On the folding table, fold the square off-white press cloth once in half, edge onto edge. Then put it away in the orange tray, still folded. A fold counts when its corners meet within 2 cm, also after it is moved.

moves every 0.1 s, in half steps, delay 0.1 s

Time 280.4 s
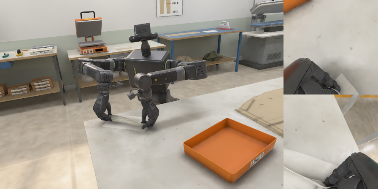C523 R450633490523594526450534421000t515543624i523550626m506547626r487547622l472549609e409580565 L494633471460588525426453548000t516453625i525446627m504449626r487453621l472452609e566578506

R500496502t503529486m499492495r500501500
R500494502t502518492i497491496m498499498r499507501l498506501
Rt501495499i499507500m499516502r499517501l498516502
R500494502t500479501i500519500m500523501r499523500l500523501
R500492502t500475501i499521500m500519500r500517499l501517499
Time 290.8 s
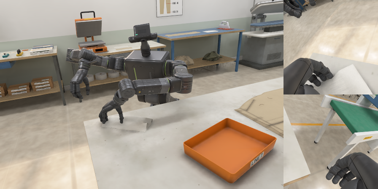C523 R414607514511599494449500414036t515521624i521572626m504573625r487574621l472575609e380572605 L455634488502600504594499467072t515496624i521411625m504406625r487412622l473418611e548593503

L513508499t500494501i500505500r500505500l499496498
L513508499t500494500i500505500r500505500l499492498
L511508498t500496500i500505500r500505500
L511508498t501496500i500505500m500505500r500505500
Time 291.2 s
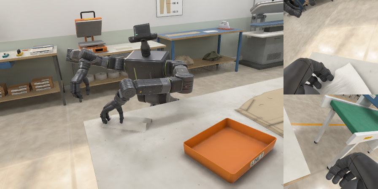C523 R415607514511599494449500414036t515521624i521572626m504573625r487574621l472575609e380572605 L457634487502600504595499467062t515490624i521418625m504408625r487419622l473412610e549593502

L513508497t500496500i500505500r500505500
L513508497t500496500i500505500m500505500r500505500
L513508499t500496500i500505500m500505501r500505500
L513508499t500496500i500505500m500505501r500505500
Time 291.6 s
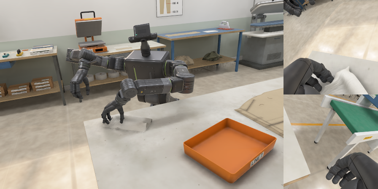C523 R414607514511599494449500414036t515521624i521572626m504573625r487574621l472575609e380572605 L458634487502600504595499467054t515485624i521422626m504411625r488425622l472410609e550593502

L513508499i500505500m500505500r500505500
L513510499t500497500i500506500m500505500r500505500
L513510499t500497500i500506500m500505500r500505500
L513508497t501497500i500506500m500505500r500505500
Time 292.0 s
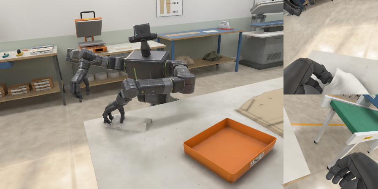C523 R414607514511599494449500414036t515521624i521572626m504573625r487574621l472575609e380572605 L459634487502600504595499467045t514481624i521428626m504414625r488431622l472410609e551594502

L513508497t501497500i500506500r500505500
L511508496t501497500i500506499m500505500r500505500
L511508498i500506499m500505500r500505500
L513508499t500498500i500506500r500505500
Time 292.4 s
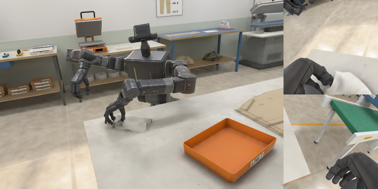C523 R414607514511599494449500414036t515521624i521572626m504573625r487574621l472575609e380572605 L460634486503600504595499467035t515476624i521435625m504418625r488437622l472410609e552594502

L513508499t500498500m500504500r500505500
L513508499i500504500m500504500r500505500
L513508499t500498501i500505500m500504501r500505500
L511508498i500505500m500504501r500505500
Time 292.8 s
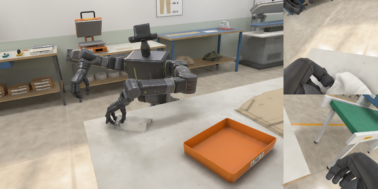C523 R414607514511599494449500414036t515521624i521572626m504573625r487574621l472575609e380572605 L462634486503600504595499467026t515472624i521441625m504422625r488444622l472410609e554594502

L511508498t500498501i500505500m500504501r500505500
L513510497t500497500i500506500m500505500r500505500
L513510497t500497500i500506500m500505500r500506500
L513510497t500497500i500507499m500505500
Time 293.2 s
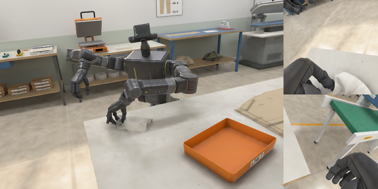C523 R414607514511599494449500414036t515521624i521572626m504573625r487574621l472575609e380571605 L463634485502600504595499467018t515469624i521445626m504425625r488449622l472410609e554594502

Lt500497500i500503499m500505500
Lt500497500m500505500
Lt500496500m500505500
Lm500505500
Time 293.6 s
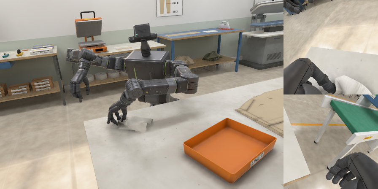C523 R414607514511599494449500414036t515521624i521572626m504573625r487574621l472575609e380572605 L464634485503600504595499467013t515467625i521449626m504430625r488453622l472410609e555594502

Lt500501500m500505500
Lt500501500m500506500
Lm500506500
Lm500506500
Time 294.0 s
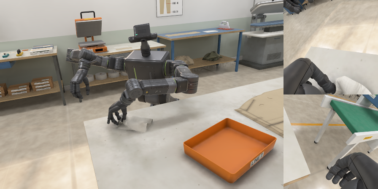C523 R414607514511599494449500414036t515521624i521572626m504573625r487574621l472575609e380572605 L464634485503600504595499467010t515468625i521449626m504436626r488453622l472410609e555594502

Lm500506500
Lm500506500
Lm500506500
Lm500506500
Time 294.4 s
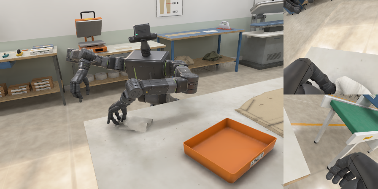C523 R414607514511599494449500414036t515521624i521572626m504573625r487574621l472575609e380572605 L464634485503600504594499467008t515468625i521450625m504441626r488454622l472410609e555594502

Lm500507499
Lm500507499
Lm500507499
Lm500507499
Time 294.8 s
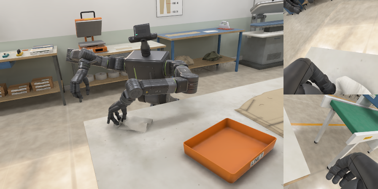C523 R414607514511599494449500414036t515521624i521572626m504573625r487574621l472575609e380572605 L464634485503600504594499467005t515469625i521450625m504446626r488454621l472410609e555594502

Lm500507499
Lt501488497i500506498m500504498
Lt502477492i499512495m501506496
Lt504467486i498517492m501508495l500501500
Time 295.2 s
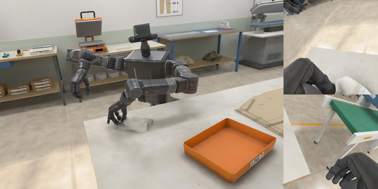C523 R414607514511599494449500414036t515521624i521572626m504573625r487574621l472575609e380572605 L464634485503600504594499467003t515468625i521451625m504449626r488455621l472410609e555594502

Lm501509495
Ll500501500
Ll500502501
L504508501
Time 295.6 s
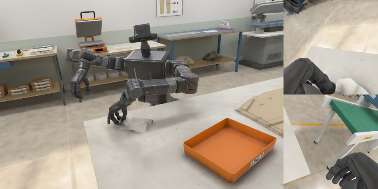C523 R415607514511599494449500414036t515521624i521572626m504573625r487574621l472575609e380572605 L464634485503600504595498467002t515466624i521450625m504448626r488455621l472411609e555594502

L504506501
L504504501l500499500
L504502501
L504500501
hold
L504498501
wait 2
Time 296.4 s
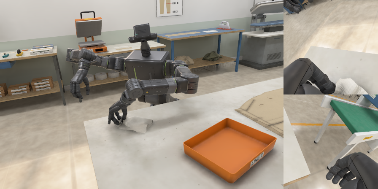C523 R415607514511599494449500414036t515521624i521572626m504573625r487574621l472575609e380571605 L464634485503600504595498467002t515466624i521450625m504448626r488455621l472412610e555594502

L502498502
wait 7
L503488503
L503476503
L508466500e502480502
L511462498
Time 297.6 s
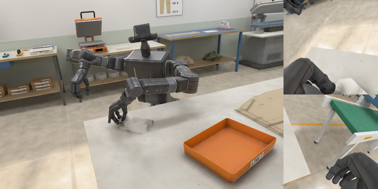C523 R415607514511599494449500414036t515521624i521572626m504573625r487574621l472575609e380571606 L465632485503600504595498467002t515466624i521450625m504448626r488455621l472412610e555593502

L515458497
L517458496
L517458496
L517460498
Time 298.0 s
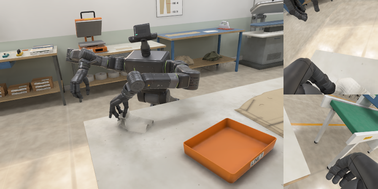C523 R415607514511599494449500414036t515521624i521572626m504573625r487574621l472575609e380571606 L467624484503600504595498467002t515466624i521450625m504448626r488455621l472412610e557589503

L515466497
L513472497
L506484499
hold
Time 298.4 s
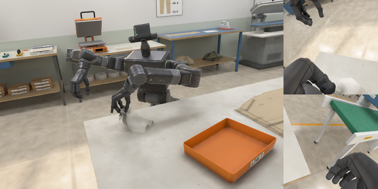C523 R415607514511599494449500414036t515521624i521572626m504573625r487574621l472575609e380571606 L470617483503600504595498467002t515466624i521450625m504448626r488455621l472412610e558586503

L502498502
hold
hold
R508502491492492500500
R515506479484484499500
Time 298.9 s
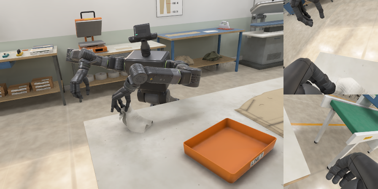C523 R415607514511599494449500414036t515521624i521572626m504573625r487574621l472575609e380571606 L470616483503600504595498467002t515466624i521450625m504448626r488455621l472412610e558586503

R519510469478478497500
R522512466474476496500
R523514462471474494500
R523512462471474494500
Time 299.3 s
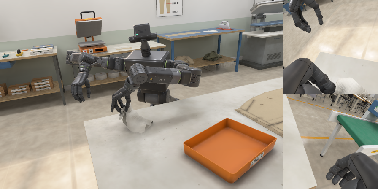C523 R419610506515597479463486408036t515521624i521572626m504573625r487574621l472575609e378578606 L470616483503600504595498467002t515466624i521450625m504448626r488455621l472412610e558586503

R525512462472474496500
R525514462470474496500
R523514462471474494500
R521514461471474494500
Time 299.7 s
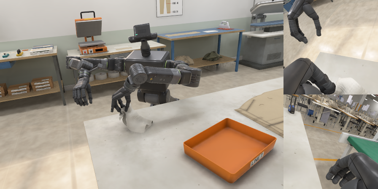C523 R423612499523591466478470407036t515521624i521572626m504573625r487574621l472575609e377584606 L470616483503600504595498467002t515466624i521450625m504448626r488455621l472412610e558586503

R523514462472474496500
R523516462472472496500
R523514460470472496500e507522475
R523514462473474494500
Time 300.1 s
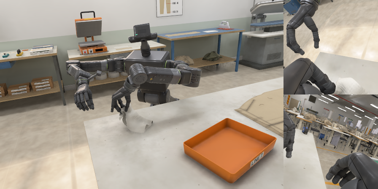C523 R428615490534582454495453412036t515521624i521572626m504573625r487574621l472575609e376591603 L470616483503600504595498467002t515466624i521450625m504448626r488455621l472412610e558586503

R519510469478480495500
R517508477482486496500e515466470
R514504483484488497500e526428467
R510502484486490497500e530428464
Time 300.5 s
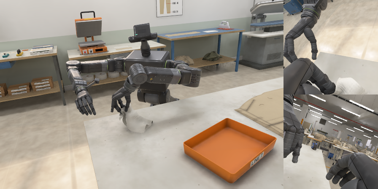C523 R432618482544573447506439421036t515521624i521572626m504573625r487574621l472575609e379590598 L470617483504600504595498467002t515466624i521450625m504448626r488455621l472412610e558586503

R509502479484488499500e529460461
R514510472482482498500e529492451
R517512471480480498500e527510451
R515510477482482496500
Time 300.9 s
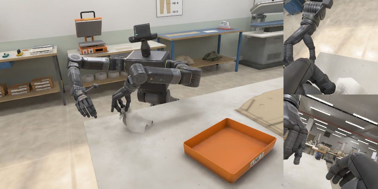C523 R435619477551565444513430430036t515521624i521572626m504573625r487574621l472575609e385580590 L470617483503600504595498467002t515466624i521450625m504448626r488455621l472412610e558586503

R511506486488488497500
R507500495
hold
hold
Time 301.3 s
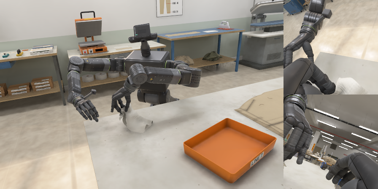C523 R437621473557560444518424438036t515521624i521572626m504573625r487574621l472575609e388582584 L470617483503600504595498467002t515466624i521450625m504448626r488455621l472412610e558586503

hold
hold
R496490511506508501500 L506484499
R489482522512514503500 L511470498e501480504
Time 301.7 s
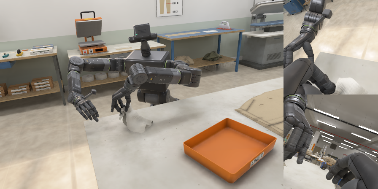C523 R437621474557560444517424437036t515521624i521572626m504573625r487574621l472575609e388582584 L470616483504600504595498467002t515466624i521450625m504448626r488455621l472412610e558586503

R485474532516520503500 L515456499e499476504
R487478534518522504500 L515452499e495482503
R496484528518518504500e466552542 L515458497e495484503
R495488523514512503500e470590534 L511466496
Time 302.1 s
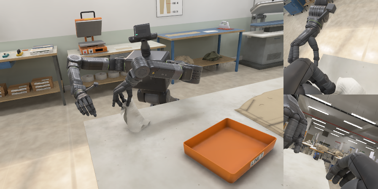C523 R434617479547568444509432427036t515521624i521572626m504573625r487574621l472575609e383581593 L473608482503600504595498468002t515466624i521450625m504448626r488455621l472412610e558582504

R485488521511512504500e478584528 L511470496
R485486521509512504500e488548520 L511470498
R489480524512514503500e492520517 L515460499
R485476530516520503500e491502521 L524442495
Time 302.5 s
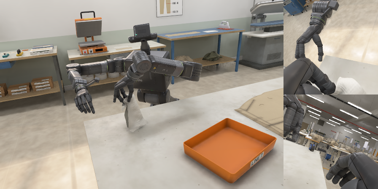C523 R431615483541574446504439421036t515521624i521572626m504573625r487574621l472575609e378596600 L475602481503600504595498467002t515466624i521450625m504448626r488455621l472412610e559579505

R482472535520524504500e494486517 L533426491500498500500
R481472539522526505500 L540424484500496500500
R481472539523526507500 L545426479498492502500
R480472537523526507500 L553432473496490501500
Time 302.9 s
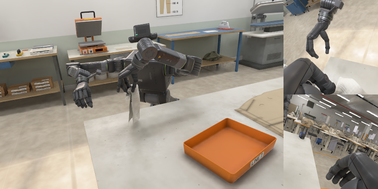C523 R426610491529582451491451413036t515521624i521572626m504573625r487574621l472575609e376594604 L482587478503600504595499469002t515466624i521450625m504448626r488455621l472412610e558573506

R480474537523526505500 L560444468496486501500
R480474537523526505500 L568456461496482501500e523476509
R479474539523526505500 L570466458496480501500e528484510
R480474537523526507500 L573474456494478501500e531488509
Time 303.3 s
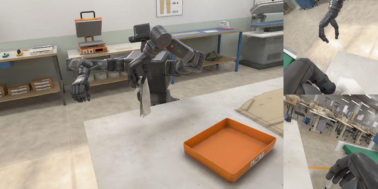C523 R420605500516591462474467409036t515521624i521572626m504573625r487574621l472575609e376585606 L496576470501600501598499482002t515466624i521450625m504448626r488455621l472412610e564566509

R478476536523526507500 L573482454494478501500e533496509
R481476533522524505500 L575488455493476503500e538498506
R483478529518520504500 L575494455493476503500e539500508
R489482524514516503500 L577496455494476501500
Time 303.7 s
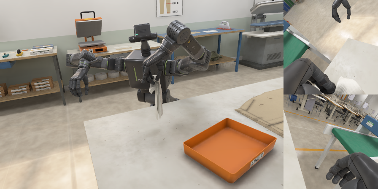C523 R416601506508596473460478411036t515521624i521572626m504573625r487574621l472575609e378580606 L510574461500600498600500497002t515466624i521450625m504448626r488454621l472412610e570566510

R492488517509510504500 L576494459494476501500
L577496464493474503500
R499498504502500500500 L579496466493476503500
L581496468493476503500
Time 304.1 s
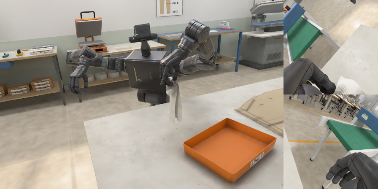C523 R414599509504597478455482412036t515521624i521572626m504573625r487574621l472575609e379576605 L526573452499600493599502515002t514466624i521450625m504448626r488454621l472412610e579567512

L582498473494476501500
L583498477494476501500e541504517
L584498479494476501500
L586500482493476503500
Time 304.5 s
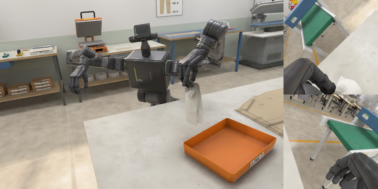C523 R415599509505598478456483412036t515521624i521572626m504573625r487574621l472575609e379576605 L544573445499599489595504532001t514466624i521450625m504448626r488454622l472412610e587568515

L586502482493476503500
L585500484494478501500
L585500486494478501500
L582500489494478501500
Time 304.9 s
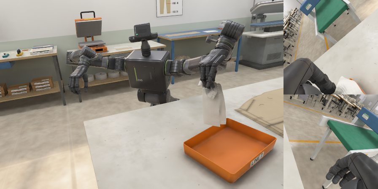C523 R415599509505598478456483412036t515521624i521572626m504573625r487574621l472575609e379576605 L562574441500599485588507547001t514466624i521450625m504448626r488454622l472412610e595571519

L580500491494478501500e529504518
L573500491494480501500
L567500492496482501500
L557498494496484501500
